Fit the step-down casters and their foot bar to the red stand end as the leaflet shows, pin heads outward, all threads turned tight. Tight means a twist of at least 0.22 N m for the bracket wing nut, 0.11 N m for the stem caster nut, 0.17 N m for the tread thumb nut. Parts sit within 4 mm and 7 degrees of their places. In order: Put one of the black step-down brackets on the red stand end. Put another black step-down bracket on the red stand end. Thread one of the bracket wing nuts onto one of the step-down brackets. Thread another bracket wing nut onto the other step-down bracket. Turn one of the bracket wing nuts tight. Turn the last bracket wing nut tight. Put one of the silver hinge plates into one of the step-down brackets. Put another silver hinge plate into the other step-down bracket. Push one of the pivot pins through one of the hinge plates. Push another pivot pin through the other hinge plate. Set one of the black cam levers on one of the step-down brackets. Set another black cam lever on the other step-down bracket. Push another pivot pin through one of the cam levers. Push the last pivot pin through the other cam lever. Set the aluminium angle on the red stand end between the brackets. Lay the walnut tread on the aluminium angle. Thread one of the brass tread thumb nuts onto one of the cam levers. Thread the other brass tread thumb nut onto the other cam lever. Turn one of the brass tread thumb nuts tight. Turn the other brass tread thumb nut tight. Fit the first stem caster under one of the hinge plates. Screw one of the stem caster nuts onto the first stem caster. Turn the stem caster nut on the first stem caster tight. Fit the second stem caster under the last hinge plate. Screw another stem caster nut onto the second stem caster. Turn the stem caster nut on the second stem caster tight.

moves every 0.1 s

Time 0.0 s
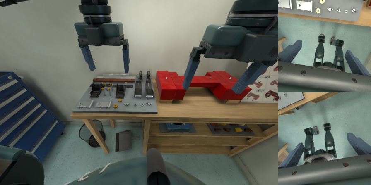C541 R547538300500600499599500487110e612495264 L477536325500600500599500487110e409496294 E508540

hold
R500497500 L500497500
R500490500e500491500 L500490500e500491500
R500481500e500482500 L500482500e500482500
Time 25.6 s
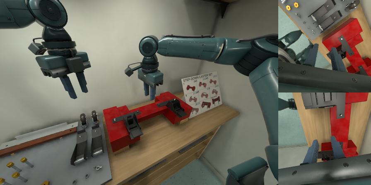C531 R511564343508600505437501578032e579511318 L448544319501600500537499593032e400498261 E485531

R442526469497446499500 L445535474499479500500e458518464
R443529469497446499500 L448540475499479501500
R444532470496446499500e451516512 L450544476500480501500
R444534471496446500500e450519509 L452547477500480500500
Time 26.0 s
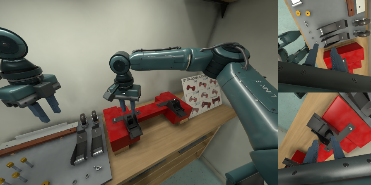C531 R487575329506600505401505512032e559516324 L426560308500600500507500600032e383507245 E485531

R445536472497446501500e450522506 L454549478500479500500
R447539473497447502500e452528504 L457550479499479500500
R450540475497451502500e453529500 L460551480499481501500e479538471
R453541477498457502500e455529496 L463551482500484501500e483542475
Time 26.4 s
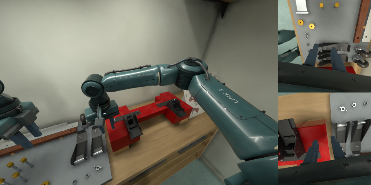C531 R465591317502600502420502440032e539527325 L407581299501600500478500598032e373521232 E485531

R459538481499468501500e460526493 L468547485500488501500e487537476
R467534485499480501500e467523492 L475540488500492500500e493525483
R477526490499490501500 L483531491500496500500
R485518494500496501500 L489521494
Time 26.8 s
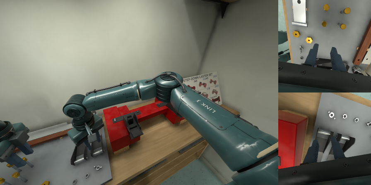C531 R451605310501600500444500417032e524537322 L397598294501600500465500594032e370533224 E485531

R491510497 L493512497
R496505498 L497505499
hold
R501500501500500500500
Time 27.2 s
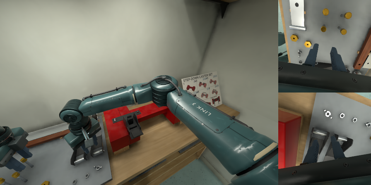C531 R449608309500600500445500417032e522539320 L395601293500600500465500594032e369534223 E485531

hold
hold
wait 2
R500500501 L500500501
hold
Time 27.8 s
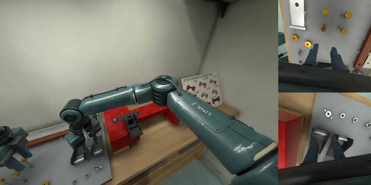C531 R449608309500600500445500417032e522539321 L395601293500600500465500594032e369534223 E485531

hold
hold
B499498503
B496492510
B492483521
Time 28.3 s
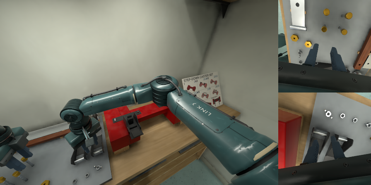C531 R449608309500600500445500417032e523539320 L395601293501600500465500594032e370534223 E485531

B489475531
B487470537
B487469539
B487470537
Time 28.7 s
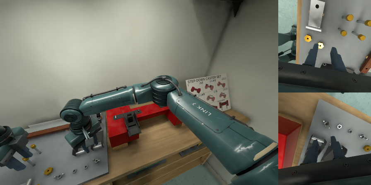C531 R449608309500600500445500417032e522539321 L395601293500600500465500594032e369534223 E485531

B489475531
B492482522
B497492511
hold
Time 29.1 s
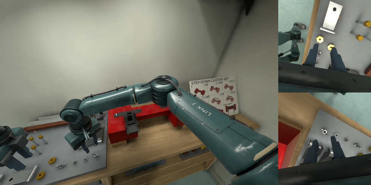C531 R449608309500600500445500417032e522539321 L395601293500600500465500594032e369534223 E485531

hold
hold
hold
hold
